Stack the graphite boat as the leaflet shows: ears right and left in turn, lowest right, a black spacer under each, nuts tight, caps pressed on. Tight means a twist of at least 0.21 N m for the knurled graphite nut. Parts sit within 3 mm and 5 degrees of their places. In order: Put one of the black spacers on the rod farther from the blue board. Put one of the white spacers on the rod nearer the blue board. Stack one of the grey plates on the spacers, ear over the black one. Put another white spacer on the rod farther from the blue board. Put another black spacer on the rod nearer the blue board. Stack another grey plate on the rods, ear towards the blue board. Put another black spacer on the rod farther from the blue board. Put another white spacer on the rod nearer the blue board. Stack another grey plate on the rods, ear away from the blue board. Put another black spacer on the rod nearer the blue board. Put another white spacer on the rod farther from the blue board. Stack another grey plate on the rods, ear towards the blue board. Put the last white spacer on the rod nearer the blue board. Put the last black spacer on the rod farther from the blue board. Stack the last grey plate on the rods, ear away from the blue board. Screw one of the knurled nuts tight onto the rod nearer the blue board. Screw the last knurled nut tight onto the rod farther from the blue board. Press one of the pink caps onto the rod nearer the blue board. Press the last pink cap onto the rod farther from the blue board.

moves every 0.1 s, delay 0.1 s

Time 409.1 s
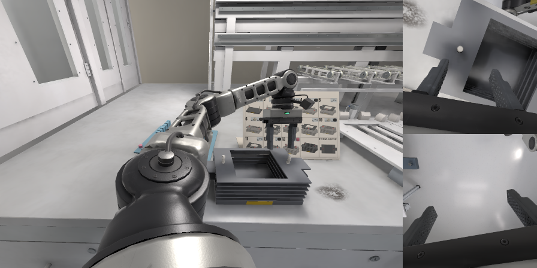C528 R561559098500600500477500597110e588526161 L563572365502594466402495482064e498536354 E577528

L457505532507481506500
L457505532506481506500
L457506533506480505500
L458507534506480505500
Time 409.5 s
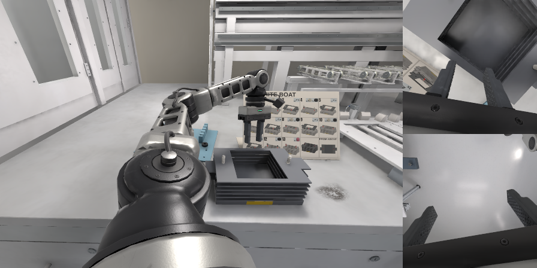C528 R561559098500600500477500597110e589526161 L542574381502597477414490451044e480534354 E577528

L460509534506481504500
L461511535507481504500
L462512536507481503500
L463513537507481503500
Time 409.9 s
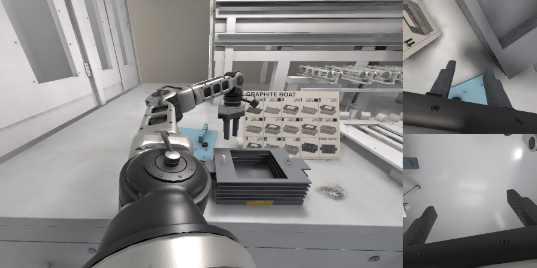C528 R561559098500600500477500597110e588526161 L526578394501599485430490429044e474533353 E577528

L464514537507480502500
L465516537506481502500
L468521533506483502500
L475527527505486501500
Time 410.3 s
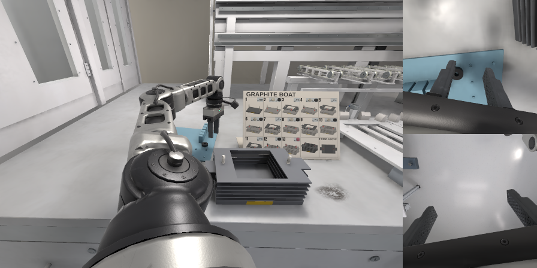C528 R561559098500600500477500597110e589526161 L509585412501600496457496410044e471532352 E577528

L485526517503491501500
L494522507
L499512501501500500500
hold
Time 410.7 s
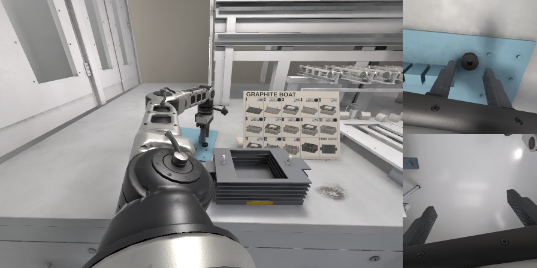C528 R561559098500600500477500597110e588526161 L503595418500600499467499406044e473534353 E577528

L500500500
hold
L500502500
L500507500
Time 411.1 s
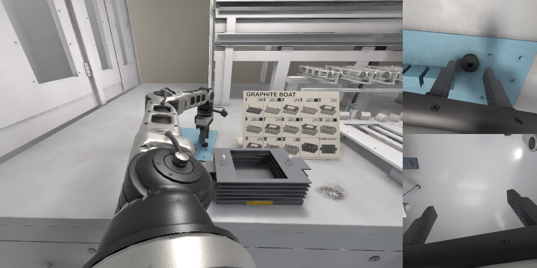C528 R561559098500600500477500597110e588526161 L503596418500600500467500406044e473533353 E577528

L499513500
L500517500
L499516500
L500510499
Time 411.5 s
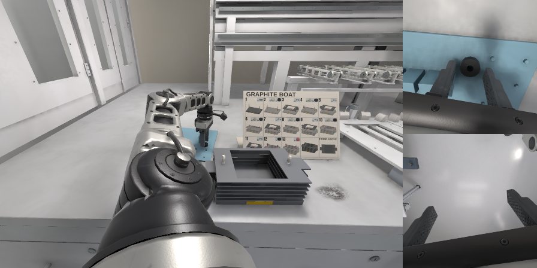C528 R561559098500600500477500597110e588526161 L503601418500600500467500406044e473534353 E577528

L500503500
hold
hold
L500500500500500500460
